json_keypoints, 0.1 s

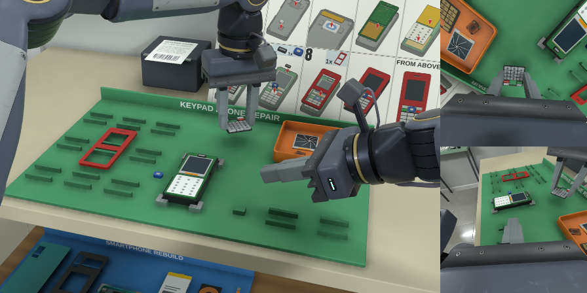R 494 107 60, -21 86 -45, 97 24 0, 0. L 601 251 50, 0 0 -100, -84 54 0, 37. Camera -16 -212 468, 66 53 -52, 64 -77 2
{"right": {"points": [519.2, 3.4, 114.7, 483.8, 104.8, 60.1, 503.2, 109.6, 60.1]}, "left": {"points": [600.3, 250.9, 169.7, 576.8, 266.5, 49.6, 624.9, 235.5, 49.8]}}

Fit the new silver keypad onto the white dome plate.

{"right": {"points": [519.0, 3.5, 114.7, 483.3, 104.7, 60.2, 503.5, 109.7, 60.1]}, "left": {"points": [581.5, 246.4, 177.8, 560.9, 262.3, 57.8, 602.9, 230.4, 57.9]}}
